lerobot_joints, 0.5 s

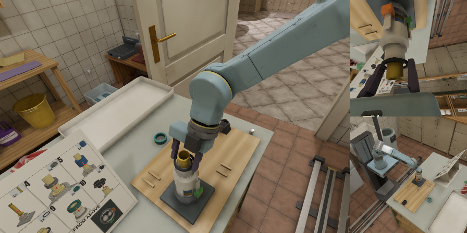R joints 29 37 47 104 -16 51 -92, 553 106 212, 0 42 -91, -100 0 0, 53. Torso joints 555. Camera 411 306 603, 50 -54 -68, -79 -61 -9
{"j1.pos": 29.4, "j2.pos": 37.3, "j3.pos": 46.9, "j4.pos": 104.1, "j5.pos": -15.9, "j6.pos": 51.1, "j7.pos": -91.8, "grip.pos": 73, "t1.pos": 555.4}

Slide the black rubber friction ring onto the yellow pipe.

{"j1.pos": 29.2, "j2.pos": 37.7, "j3.pos": 46.5, "j4.pos": 103.8, "j5.pos": -16.2, "j6.pos": 51.5, "j7.pos": -91.8, "grip.pos": 60, "t1.pos": 555.4}
